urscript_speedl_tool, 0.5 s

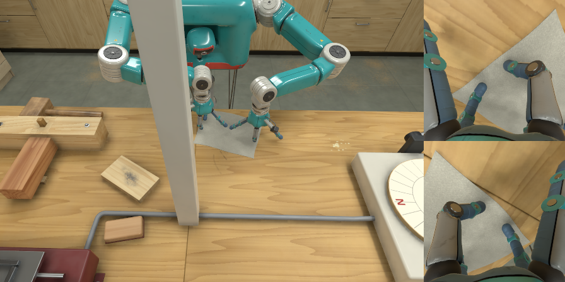R -39 771 764, -1 100 0, 26 0 97, 37, tips 0 -25 123, 92 0 112, 0 26 123, -92 0 112. L 166 771 698, 1 100 0, -26 0 -97, 38, tips 0 26 123, 93 0 111, 0 -25 123, -97 0 108. Camera 1642, 0 76 65, 100 0 0

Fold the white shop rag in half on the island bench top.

speedl(in_tool([-0.001, 0.001, 0.018, 0.00, 0.00, 0.00]), a=5) # right
rq_move(176) # right
set_thumb([0.000, -0.002, 0.000]) # right
set_index([0.000, 0.000, 0.000]) # right
set_middle([0.000, 0.000, 0.000]) # right
set_ring([0.000, 0.000, 0.000]) # right
speedl(in_tool([0.000, -0.002, 0.022, 0.00, 0.00, -0.02]), a=5) # left
rq_move(177) # left
set_thumb([0.000, 0.000, 0.000]) # left
set_index([0.000, 0.000, 0.000]) # left
set_middle([0.000, 0.000, 0.000]) # left
set_ring([0.000, 0.000, 0.000]) # left
